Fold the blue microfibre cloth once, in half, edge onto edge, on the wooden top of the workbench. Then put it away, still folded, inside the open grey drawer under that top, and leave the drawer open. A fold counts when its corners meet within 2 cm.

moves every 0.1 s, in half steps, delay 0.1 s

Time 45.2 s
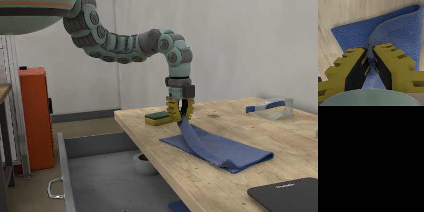C512 R512570515500600500587500550003e480518540

hold
R498502500496500510500
R496504502490500518500e516496502
R494506500487500522500
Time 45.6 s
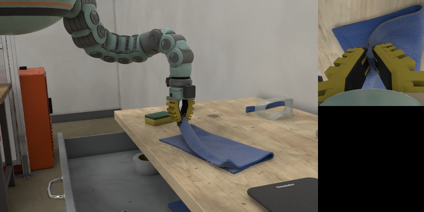C512 R512571515494600496586507550003e481518540

R494506502487500524500
R494506500487500524500
R496506500485500522500
R492508500487500524500e522494493
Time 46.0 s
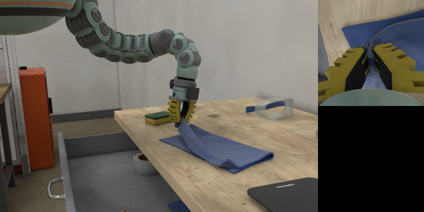C512 R511572515478597487584526548003e485519539

R492506502487500522540e520490492
R498500500492500514540e516492492
R498500500498500504540
R498500498500500500540
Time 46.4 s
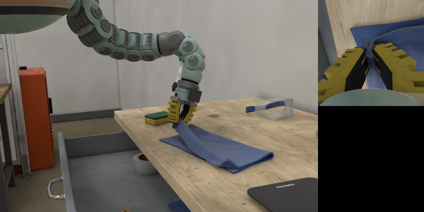C512 R509573515468593481580538546012e489518538

R500500502500500500540
R502500502500500500536
hold
hold
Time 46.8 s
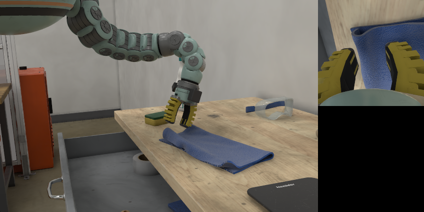C512 R509573515468593481580537546046e488518538

hold
hold
hold
R498498498
